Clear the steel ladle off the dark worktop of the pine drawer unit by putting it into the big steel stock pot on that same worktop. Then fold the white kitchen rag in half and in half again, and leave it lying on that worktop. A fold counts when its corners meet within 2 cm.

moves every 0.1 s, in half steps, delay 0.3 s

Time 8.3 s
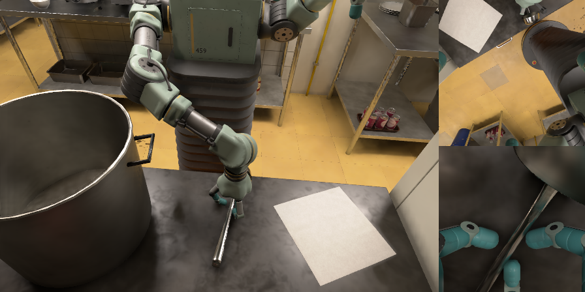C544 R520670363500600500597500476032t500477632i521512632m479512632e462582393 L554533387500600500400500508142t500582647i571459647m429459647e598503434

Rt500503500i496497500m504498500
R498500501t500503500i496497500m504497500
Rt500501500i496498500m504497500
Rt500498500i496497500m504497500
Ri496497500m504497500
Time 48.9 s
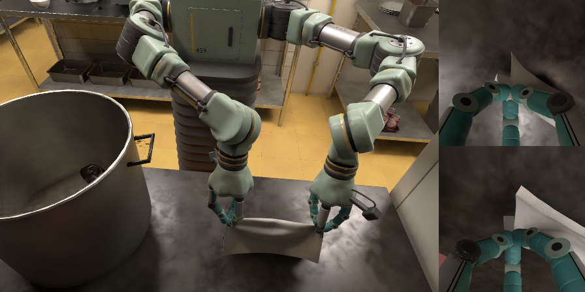C544 R514635331498596474600500493000t500494648i507503646m493505647e465560394 L568635327498597474444478420001t500508647i507495647m494495646e610568400

hold
hold
hold
hold
hold
hold
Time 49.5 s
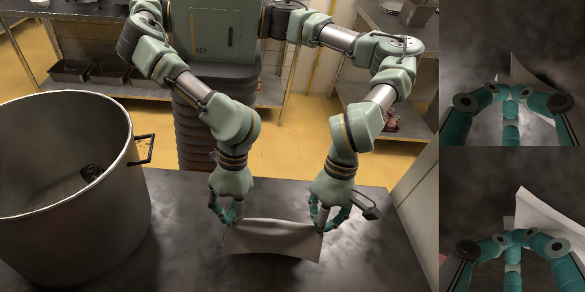C544 R514635331498596474600500493000t500494648i507503646m493505647e465560394 L568635327498597474444478420001t500508647i507495647m494495646e610568400

hold
hold
hold
hold
hold
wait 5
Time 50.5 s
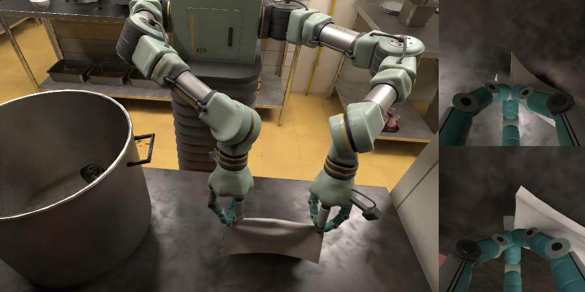C544 R514635331498596474600500493000t500494648i507503646m493505647e465560394 L568635327498597474444478420001t500508647i507495647m494495646e610568400

hold
hold
hold
hold
hold
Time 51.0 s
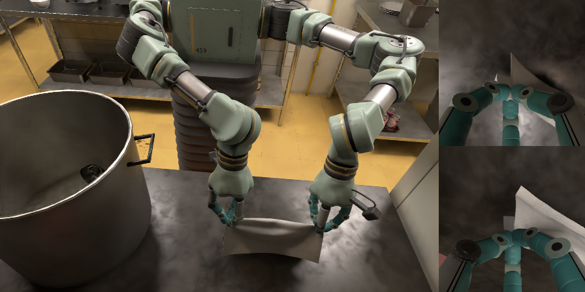C544 R514635331498596474600500493000t500494648i507503646m493505647e465560394 L568635327498597474444478420001t500508647i507495647m494495646e610568400

hold
hold
hold
hold
hold
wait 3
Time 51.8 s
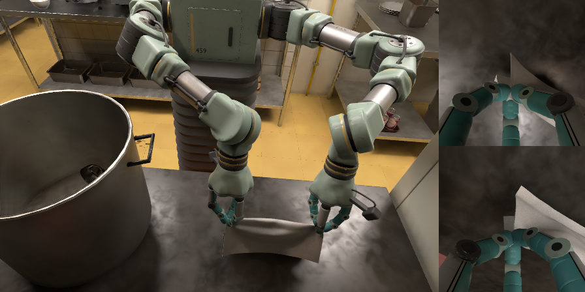C544 R514635331498596474600500493000t500494648i507503646m493505647e465560394 L568635327498597474444478420001t500508647i507495647m494495646e610568400

hold
R496502491488500501500 L497500490488500501500
R495506476475500503500 L495504476475500503500
R494510465464500504500 L494510465464500504500
R495512466461500504500 L497512465458500503500
R497518490467500502500e488518497 L498518487465500503500e521528515
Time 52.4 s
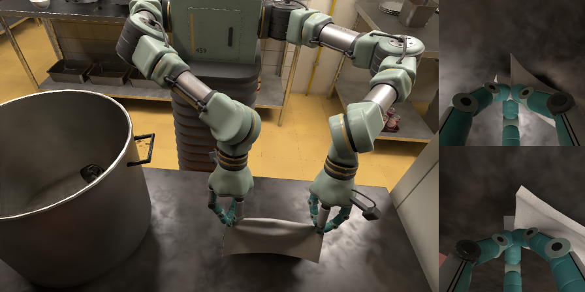C544 R514635331498596472600500493000t500494648i507503646m493505647e465560394 L568635327498596473444476421001t500508647i507495647m494495646e610568400

R498524518476500500500e478524494 L499524516477500502500
R501528546e473528493 L500526544488500501500
R502526560e475528493 L500526562
R503524569502500499500e479522495 L503524569500500500500
R504524571504500499500e480522497 L505524573504500499500
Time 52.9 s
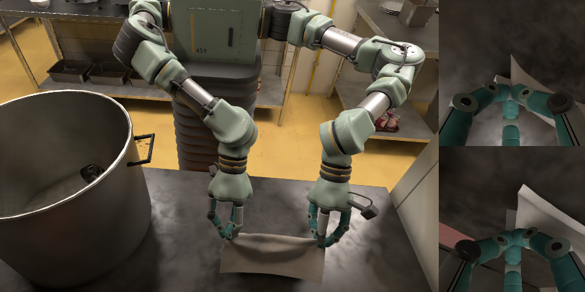C544 R514639325496586449600501493000t500495647i507502646m493505647e462562393 L567639321496586449445456429001t500508647i507495647m494495646e615573403

R504522571507500500500e485526496 L506522570507500500500
R503520566e488526497 L503520566
R501516553504500499500e496514498 L503516555504500499500
R502512543e497508500 L500512544504500499500
R500506524503500500500
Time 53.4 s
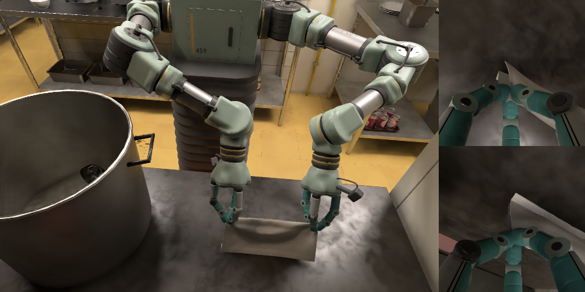C544 R515646340496586449600500493000t500495647i508502646m494506647e457566392 L568645335496586449445456429001t500508647i507495647m494495646e622576410

hold
L498498504
hold
R498496504
Ri464483467
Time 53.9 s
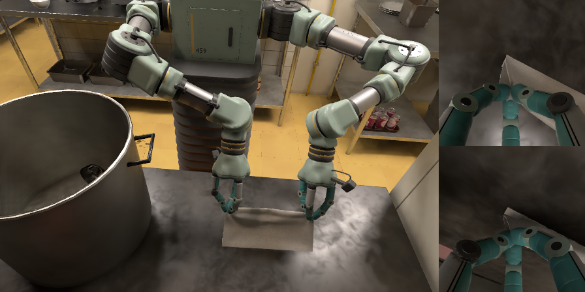C544 R515648348496587451600500493000t500495647i508501646m494506647e455567392 L569648344496587452445458428001t500508647i507495647m494495646e625577413

hold
hold
hold
hold
hold
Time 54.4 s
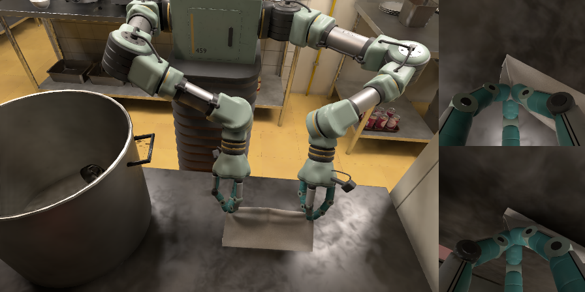C544 R516648348496587451600500493000t500495647i508500646m494506647e456567392 L569648344496588452445458428001t500508647i507495647m494495646e625577413

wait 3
R504508509510500497500 L504508512510500500500
R511520519520500498500 L511520519520500498500
R515532528532500497500 L517532527532500497500
R519538533536500496500 L519536530536500496500
R519542533539500496500 L519538533539500496500
R519542533539500496500 L519540533539500496500
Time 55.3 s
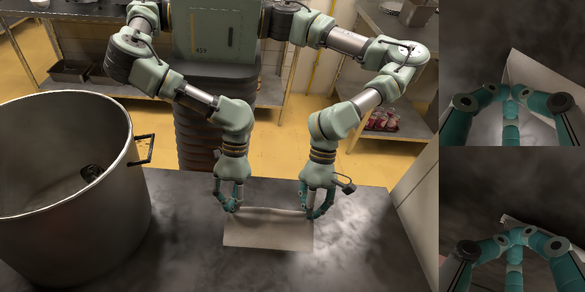C544 R517651350497591458600500492000t500495647i508500646m495507646e456569392 L570651346497591459445464425001t500508647i507495647m494495646e625577412

R518538532536500496500 L516540533538500498500
R514536529535500497500 L514538529535500497500
R509530526528500497500 L510530525528500497500
R507524520520498498500 L506522518522500496500
R502512513512500499500 L502510513513500498500
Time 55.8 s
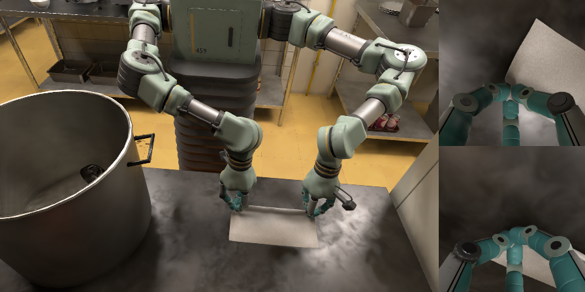C544 R521661357499599487600500492000t500495647i509500646m495507646e460578392 L575661353499599487444489418001t500508647i507495647m494495646e622578409

R500504507506500498500
R498498504502500499500
hold
hold
Rm532476467
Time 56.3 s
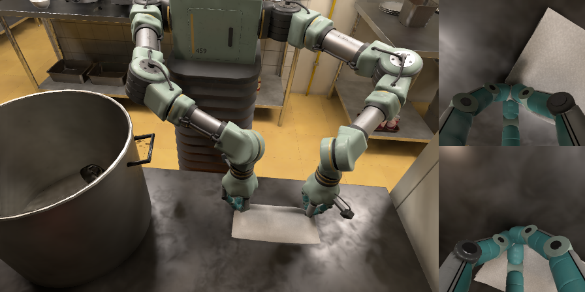C544 R523665360500600500600500492000t500495647i509499646m496507646e464583393 L576665356500600500444500417001t500508647i507495647m493495646e619579406

Ri464484467
Rt500525481i468486473m527478473 Lt500474482i468519471m529519473
R498496504t500506492i486496489m509489489 Lt500492493i487509488m512508489
R498494504t500485499i508508499m487501499 L500494503t500512499i509496498m491496499
R498492504t500484499i515513501m480506501 L500492503t500518500i516492500m484492500
R497486502t500478502i517515503m478508503 L494476502t500520501i518490501m482491501
R498480504t500488501i510511502m487506502 L487454502t500510501i511493502m488494502
R498470504t500495501i502505501m496502501 L481446501500510500500i504498501m496498501
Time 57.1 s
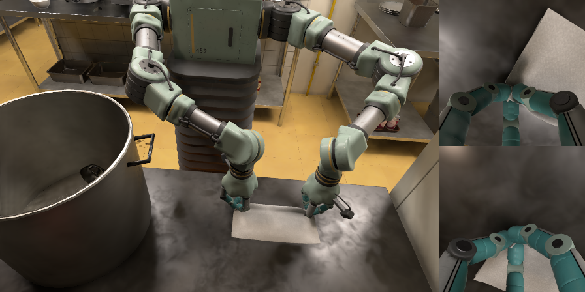C544 R523665360500600500600500493002t500492645i510498644m495507644e464583393 L576665356500600500444500417003t500510645i508495645m492495645e618579406

R496462505 L478456501500522500500t500499500
R491456509t500501500i499500500m501500500 L478474501500534500500
R488454514500498500500 L478486501500540500500t500499500i499500500
R482458523500494500500m501500500 L478490501500544500500
R479464530500488500500 L476492500500544500500
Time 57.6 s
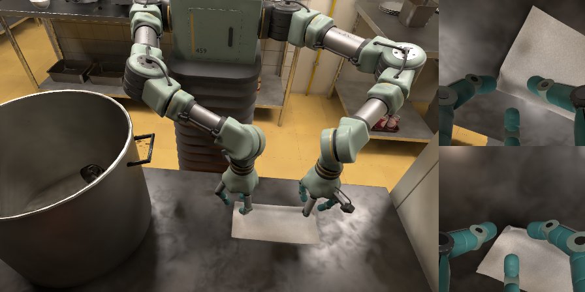C544 R523661361500600500600500493038t500473647i523514647m476513647e463580393 L574657356500600500439500420038t500527647i524487647m476487647e618575406

R473472534500482500500 L473494500500544500500
R469480539500480500500 L471496501500544500500
R466486545500480500500 L471498501500544500500
R465488547500480500500 L468498501500544500500
R463488548501480502500 L470498499500542500500
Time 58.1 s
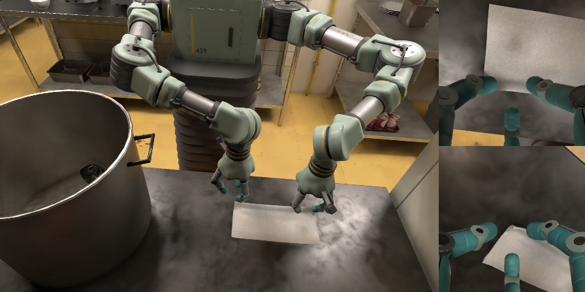C544 R519652365500600499600500499037t500473647i523513647m477513647e456573392 L569655356500600500417500444037t500526646i523487647m477487647e615573403

R462490547501480502500 L470498499500542500500
R464490546500480500500 L470498499500542500500
R466490545500480500500 L471498501500544500500
R466490545502482499500 L468498501500544500500
R467490543503482500500 L466498500498544501500
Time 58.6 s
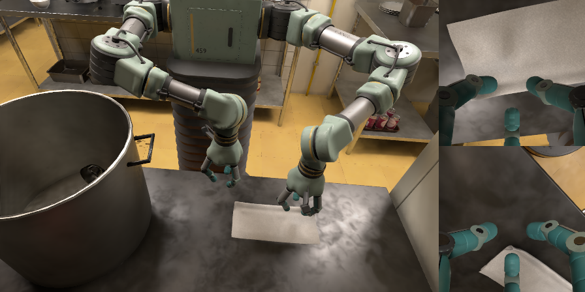C544 R512650375500600499599500515037t500473647i523513647m477513647e446569392 L562656355500600500403500475037t500526646i523487647m477487647e611572400

R469490539500484500500 L463500500498542501500
R472490537500484500500 L464500499500542500500
R475492533500486500500 L468502501500542500500
R478492531500488500500 L473502500500544500500
R480494527500488500500 L478504501500542500500
